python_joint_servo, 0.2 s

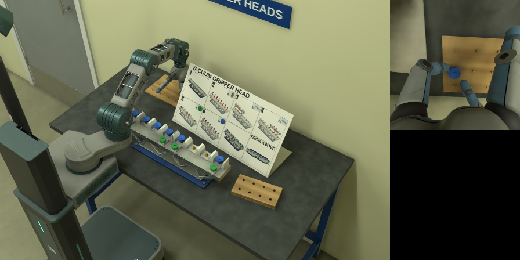R joints 25 -32 55 61 0 64 -40, 715 -4 46, 0 0 -100, 68 74 0, 42, tips 0 -30 157, 124 0 138, 0 30 157, -124 0 138. Torso joints 592. Base. Camera -648 -1170 1579, 55 44 -71, 60 -80 -3
arm.servo_j([0.428, -0.559, 0.967, 1.065, 0.007, 1.110, -0.704])
arm.gripper.move(0.042)
arm.move_thumb(0.000, -0.030, 0.157)
arm.move_index(0.124, 0.000, 0.138)
arm.move_middle(0.000, 0.030, 0.157)
arm.move_ring(-0.124, 0.000, 0.138)
torso.move(0.592)
base.move(0.000, 0.000, 0.000)

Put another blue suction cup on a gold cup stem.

arm.servo_j([0.462, -0.601, 1.004, 1.039, 0.007, 1.098, -0.695])
arm.move_thumb(0.000, -0.031, 0.157)
